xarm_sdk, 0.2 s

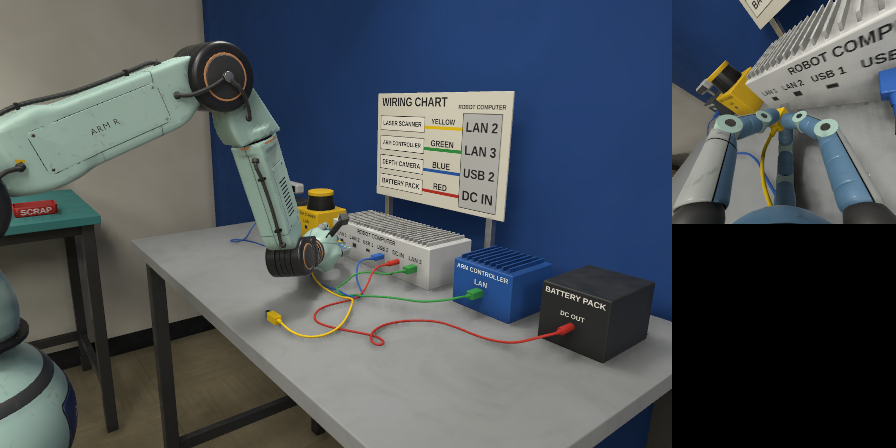R 664 181 53, 81 56 -18, 8 -42 -91, 5, tips 0 -15 146, 3 2 144, -10 9 146. Base. Camera 18 -729 381, 56 79 -24, 82 -58 0
arm.set_servo_cartesian([664.3, 181.0, 53.0, -101.3, -22.6, -51.2])
arm.set_gripper_position(32)
arm.move_thumb(0.0, -14.7, 146.0)
arm.move_index(3.3, 2.2, 144.0)
arm.move_middle(-10.3, 8.6, 146.0)
base.move(0.0, 0.0, 0.0)

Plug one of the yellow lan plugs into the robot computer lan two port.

arm.set_servo_cartesian([666.4, 181.6, 50.7, -101.4, -21.5, -52.3])
arm.set_gripper_position(0)
arm.move_thumb(0.0, -9.1, 144.0)
arm.move_index(1.3, 0.2, 143.0)
arm.move_middle(-4.3, 2.1, 142.5)
base.move(0.0, 0.2, 0.0)
